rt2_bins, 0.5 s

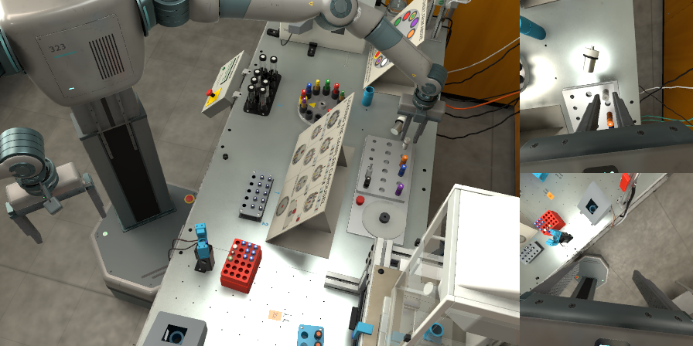R 493 -170 1304, 0 0 -100, 0 -100 0, 128. L 455 840 982, 0 -1 -100, 67 74 0, 29. Base. Camera 1128 -26 2254, -50 24 -83, 44 90 0

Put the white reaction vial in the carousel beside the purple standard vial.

0 128 128 128 128 128 128 0 129 128 122 128 128 128 196 128 128 128
